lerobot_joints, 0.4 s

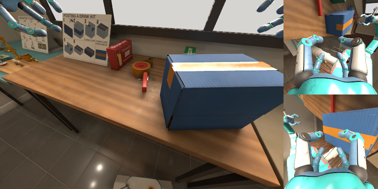R joints 97 82 -110 102 -18 50 -45, 443 -251 288, 0 76 -64, -71 -45 -54, 54, tips 0 -34 123, 34 0 123, 0 34 123, -34 0 123. L joints 35 71 -27 103 -53 71 -18, 424 257 284, 0 -82 -57, 70 -41 58, 54, tips 0 34 123, 34 0 123, 0 -34 123, -34 0 123. Torso joints 512. Base. Head 5 44. Camera 159 8 310, 72 7 -69, 9 -100 0
{"right_j1.pos": 96.6, "right_j2.pos": 82.0, "right_j3.pos": -109.7, "right_j4.pos": 102.3, "right_j5.pos": -18.5, "right_j6.pos": 50.3, "right_j7.pos": -44.9, "right_grip.pos": 43, "right_thumb_x.pos": 0.0, "right_thumb_y.pos": -33.8, "right_thumb_z.pos": 122.8, "right_index_x.pos": 34.0, "right_index_y.pos": 0.0, "right_index_z.pos": 123.3, "right_middle_x.pos": 0.0, "right_middle_y.pos": 33.7, "right_middle_z.pos": 122.8, "right_ring_x.pos": -33.9, "right_ring_y.pos": 0.0, "right_ring_z.pos": 123.4, "left_j1.pos": 35.0, "left_j2.pos": 71.3, "left_j3.pos": -27.2, "left_j4.pos": 103.4, "left_j5.pos": -53.3, "left_j6.pos": 70.5, "left_j7.pos": -18.4, "left_grip.pos": 43, "left_thumb_x.pos": 0.0, "left_thumb_y.pos": 33.9, "left_thumb_z.pos": 123.2, "left_index_x.pos": 34.2, "left_index_y.pos": 0.0, "left_index_z.pos": 123.2, "left_middle_x.pos": 0.0, "left_middle_y.pos": -33.9, "left_middle_z.pos": 123.3, "left_ring_x.pos": -33.8, "left_ring_y.pos": 0.0, "left_ring_z.pos": 123.2, "t1.pos": 512.2, "forward.pos": 0.0, "left.pos": 0.0, "turn_left.pos": 0.0, "pan.pos": 5.4, "tilt.pos": 43.6}

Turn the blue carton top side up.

{"right_j1.pos": 96.5, "right_j2.pos": 82.1, "right_j3.pos": -109.6, "right_j4.pos": 102.2, "right_j5.pos": -18.5, "right_j6.pos": 50.5, "right_j7.pos": -44.9, "right_grip.pos": 43, "right_thumb_x.pos": 0.0, "right_thumb_y.pos": -33.7, "right_thumb_z.pos": 122.8, "right_index_x.pos": 33.9, "right_index_y.pos": 0.0, "right_index_z.pos": 123.3, "right_middle_x.pos": 0.0, "right_middle_y.pos": 33.5, "right_middle_z.pos": 122.8, "right_ring_x.pos": -33.8, "right_ring_y.pos": 0.0, "right_ring_z.pos": 123.4, "left_j1.pos": 35.5, "left_j2.pos": 70.9, "left_j3.pos": -27.5, "left_j4.pos": 103.0, "left_j5.pos": -53.5, "left_j6.pos": 70.6, "left_j7.pos": -18.2, "left_grip.pos": 43, "left_thumb_x.pos": 0.0, "left_thumb_y.pos": 34.1, "left_thumb_z.pos": 123.1, "left_index_x.pos": 34.0, "left_index_y.pos": 0.0, "left_index_z.pos": 123.2, "left_middle_x.pos": 0.0, "left_middle_y.pos": -34.0, "left_middle_z.pos": 123.2, "left_ring_x.pos": -33.9, "left_ring_y.pos": 0.0, "left_ring_z.pos": 123.1, "t1.pos": 512.2, "forward.pos": -3.1, "left.pos": 0.3, "turn_left.pos": -0.3, "pan.pos": -15.0, "tilt.pos": 30.6}
